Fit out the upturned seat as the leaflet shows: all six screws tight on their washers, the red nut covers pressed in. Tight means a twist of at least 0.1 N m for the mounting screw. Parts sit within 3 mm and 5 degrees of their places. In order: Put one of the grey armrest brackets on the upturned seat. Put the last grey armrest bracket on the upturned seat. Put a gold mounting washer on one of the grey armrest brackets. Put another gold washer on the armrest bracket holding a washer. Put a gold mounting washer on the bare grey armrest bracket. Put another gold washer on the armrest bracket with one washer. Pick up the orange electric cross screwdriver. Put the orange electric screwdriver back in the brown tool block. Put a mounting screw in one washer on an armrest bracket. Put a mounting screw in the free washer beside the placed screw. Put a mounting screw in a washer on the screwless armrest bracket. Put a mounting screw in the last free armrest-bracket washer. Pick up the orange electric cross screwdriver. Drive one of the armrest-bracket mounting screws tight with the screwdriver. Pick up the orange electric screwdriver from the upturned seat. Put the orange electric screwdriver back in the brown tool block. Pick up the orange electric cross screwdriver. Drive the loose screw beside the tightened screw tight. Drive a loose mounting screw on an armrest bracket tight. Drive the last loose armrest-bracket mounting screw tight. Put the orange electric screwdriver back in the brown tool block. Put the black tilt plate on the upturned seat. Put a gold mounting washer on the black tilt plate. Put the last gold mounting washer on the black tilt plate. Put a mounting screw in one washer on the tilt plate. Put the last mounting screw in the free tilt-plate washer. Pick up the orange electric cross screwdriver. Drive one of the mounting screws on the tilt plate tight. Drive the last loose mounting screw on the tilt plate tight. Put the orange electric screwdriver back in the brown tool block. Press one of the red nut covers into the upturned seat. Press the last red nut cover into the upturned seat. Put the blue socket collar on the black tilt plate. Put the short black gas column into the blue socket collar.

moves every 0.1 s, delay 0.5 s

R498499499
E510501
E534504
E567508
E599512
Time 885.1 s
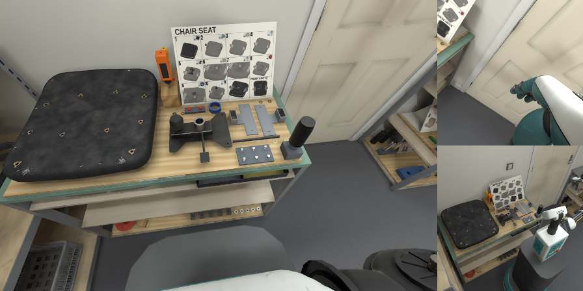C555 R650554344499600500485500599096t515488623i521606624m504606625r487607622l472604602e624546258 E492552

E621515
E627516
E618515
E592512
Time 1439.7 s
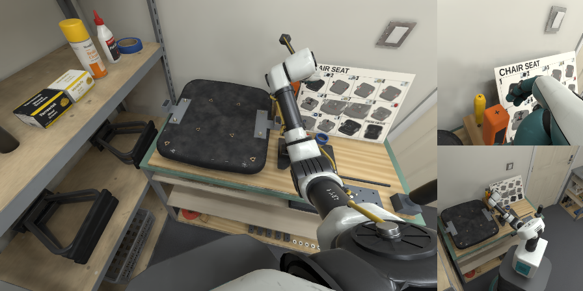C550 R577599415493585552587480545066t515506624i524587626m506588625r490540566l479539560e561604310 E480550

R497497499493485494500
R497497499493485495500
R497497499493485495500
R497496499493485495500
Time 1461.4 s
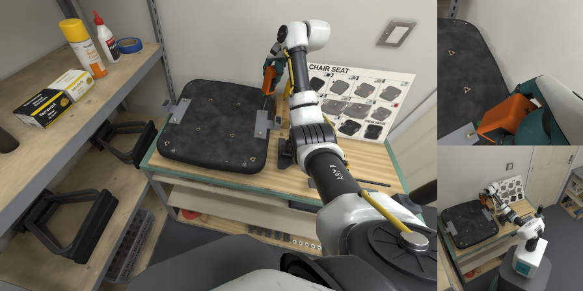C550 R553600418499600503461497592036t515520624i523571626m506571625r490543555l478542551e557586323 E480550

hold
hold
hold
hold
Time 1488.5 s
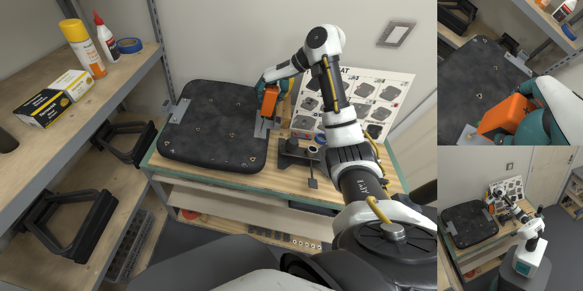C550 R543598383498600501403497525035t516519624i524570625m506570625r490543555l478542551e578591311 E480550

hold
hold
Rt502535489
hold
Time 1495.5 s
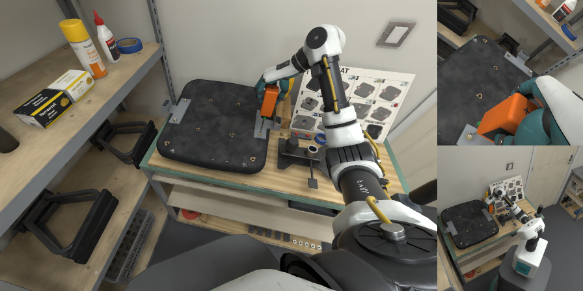C550 R543598383497600502403497525035t515519624i524570625m506570625r490543555l478542551e579591311 E480550

hold
hold
hold
hold
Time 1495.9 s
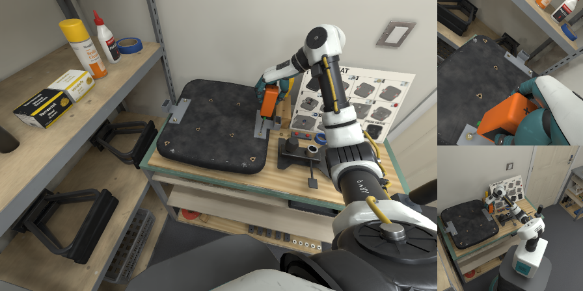C550 R543598383497600502403497525035t515519624i524570625m506570625r490543555l478542551e579591311 E480550

hold
hold
hold
hold
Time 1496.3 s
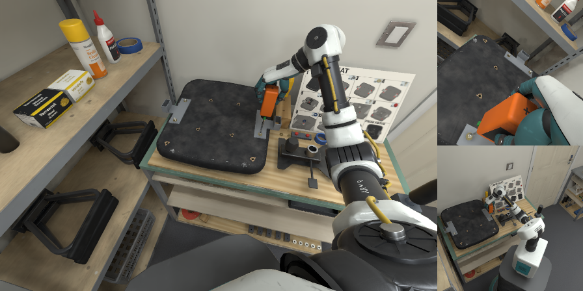C550 R543598383497600502403497525035t515519624i524570625m506570625r490543555l478542551e579591311 E480550

hold
hold
hold
hold
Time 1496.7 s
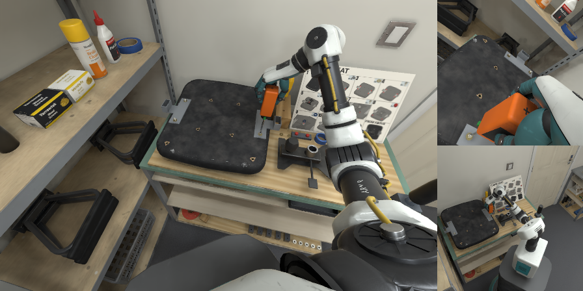C550 R543598383497600502403497525035t515519624i524570625m506570625r490543555l478542551e579591311 E480550

hold
hold
hold
hold
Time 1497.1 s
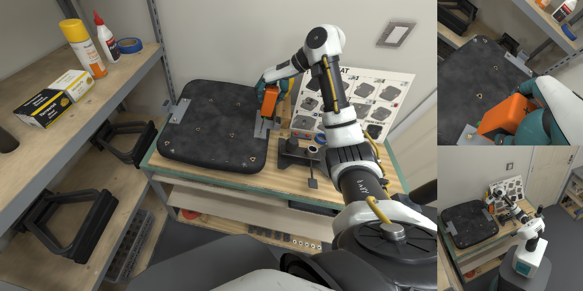C550 R543598383497600501403497525035t515519624i524570625m506570625r490543555l478542551e579591311 E480550

hold
hold
hold
R499499499
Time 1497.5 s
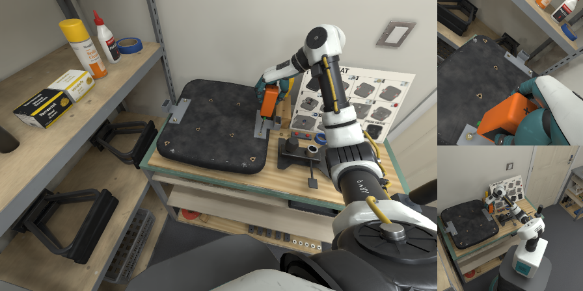C550 R543598383497600501403497525035t515519624i524570625m506570625r490543555l478542551e579591311 E480550

Rt505535488
hold
hold
hold
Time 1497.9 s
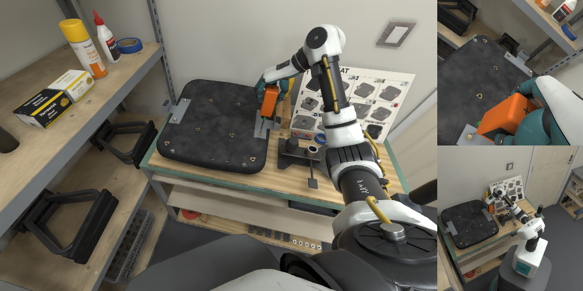C550 R543598383497600501403497525035t515519624i524570625m506570625r490543555l478542551e579591311 E480550

hold
hold
hold
hold
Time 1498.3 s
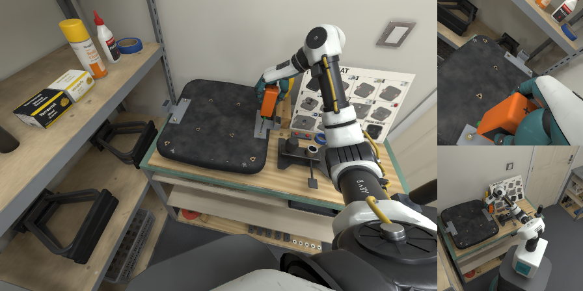C550 R543598384498600502403497525035t516519624i524570625m506570625r490543555l478542551e578591312 E480550

hold
Rt502535489
hold
hold
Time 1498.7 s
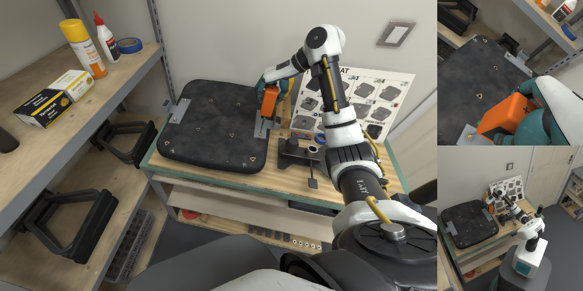C550 R543598384498600502403497525035t517520624i524570625m506570625r490543555l478542551e578591312 E480550

R499500498
hold
hold
hold
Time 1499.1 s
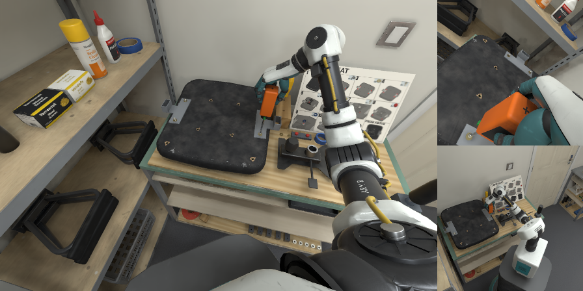C550 R543598384498600502403497525035t517520624i524570625m506570625r490543555l478542551e578591312 E480550

hold
hold
hold
hold
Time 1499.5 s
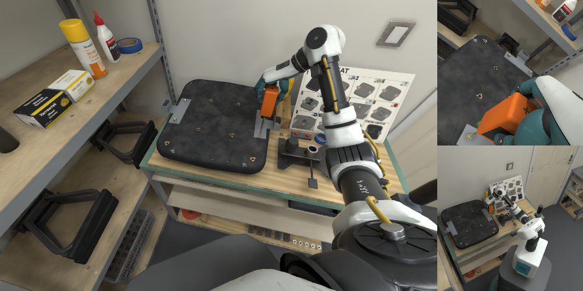C550 R543598383498600502403497525036t516519624i524570625m506570625r490543555l478542551e579591311 E480550

hold
hold
hold
hold
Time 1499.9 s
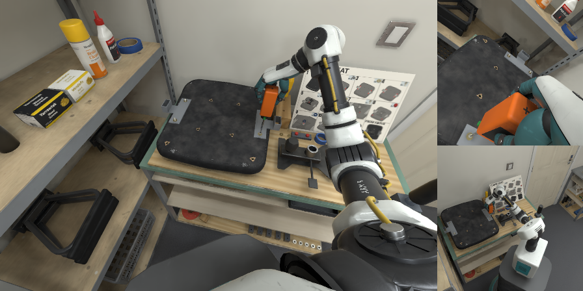C550 R543598383498600502403497525036t516519624i524570625m506570625r490543555l478542551e579591311 E480550

hold
hold
hold
R499500499
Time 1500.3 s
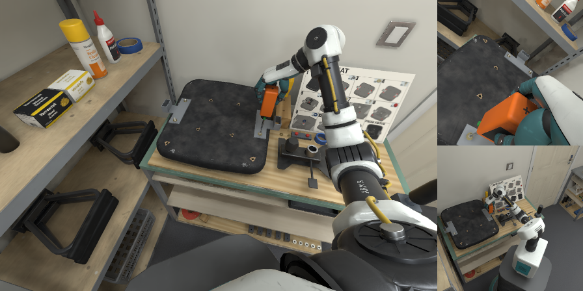C550 R543598383498600502403497525036t516519624i524570625m506570625r490543555l478542551e579591311 E480550

hold
hold
hold
hold
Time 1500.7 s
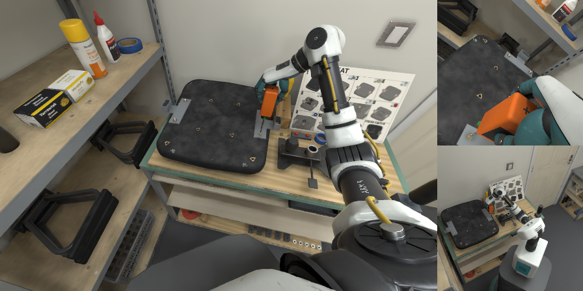C550 R543598383498600502403497525036t516519624i524570625m506570625r490543555l478542551e579591311 E480550

hold
hold
hold
hold
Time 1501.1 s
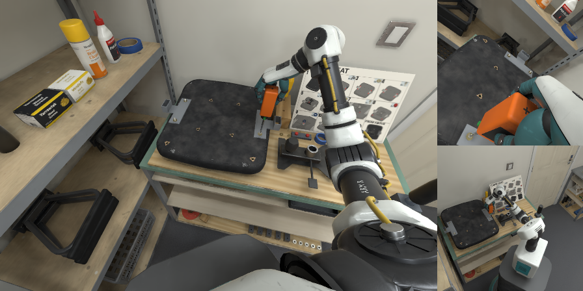C550 R543598383498600502403497525036t516519624i524570625m506570625r490543555l478542551e579591312 E480550

hold
hold
hold
hold
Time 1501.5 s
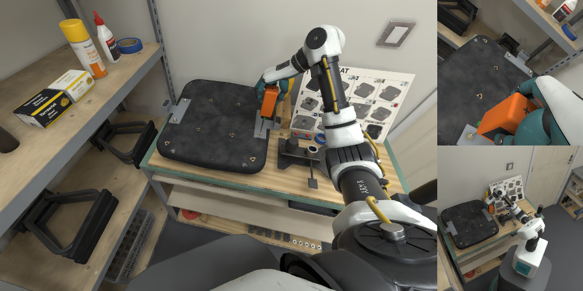C550 R543598383498600502403497525036t516519624i524570625m506570625r490543555l478542551e579591311 E480550

hold
hold
hold
hold
